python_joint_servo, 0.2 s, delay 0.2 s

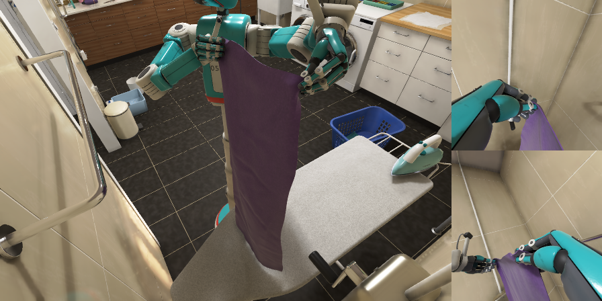R joints 77 11 -62 118 163 69 -40, 349 93 1570, 48 86 16, 74 -50 46, 0, tips 9 28 83, 17 34 83, 3 31 84, -8 28 81, -17 30 72. L joints 108 36 -49 43 63 -67 67, 504 253 1586, 62 -62 -49, -71 -70 0, 0, tips 10 -30 82, 14 -36 84, 2 -29 83, -8 -29 81, -18 -30 72. Torso joints 689. Camera 816 242 1771, -65 -24 -72, -25 96 -9
right.servo_j([1.338, 0.186, -1.075, 2.055, 2.840, 1.201, -0.705])
right.gripper.move(0.000)
right.move_thumb(0.009, 0.028, 0.083)
right.move_index(0.017, 0.034, 0.083)
right.move_middle(0.003, 0.031, 0.084)
right.move_ring(-0.008, 0.028, 0.081)
right.move_little(-0.017, 0.030, 0.072)
left.servo_j([1.883, 0.631, -0.864, 0.751, 1.102, -1.163, 1.172])
left.gripper.move(0.000)
left.move_thumb(0.010, -0.030, 0.082)
left.move_index(0.014, -0.036, 0.084)
left.move_middle(0.002, -0.029, 0.083)
left.move_ring(-0.008, -0.029, 0.081)
left.move_little(-0.018, -0.030, 0.072)
torso.move(0.689)

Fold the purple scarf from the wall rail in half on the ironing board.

right.servo_j([1.326, 0.148, -1.124, 2.091, 2.823, 1.191, -0.719])
right.move_thumb(0.011, 0.042, 0.078)
right.move_index(0.013, 0.024, 0.079)
right.move_middle(0.003, 0.026, 0.081)
right.move_ring(-0.008, 0.029, 0.080)
right.move_little(-0.018, 0.030, 0.073)
left.servo_j([1.845, 0.748, -0.828, 0.861, 1.169, -1.248, 1.088])
left.move_thumb(0.011, -0.043, 0.078)
left.move_index(0.013, -0.027, 0.081)
left.move_middle(0.003, -0.026, 0.082)
left.move_ring(-0.008, -0.030, 0.081)
left.move_little(-0.017, -0.030, 0.072)
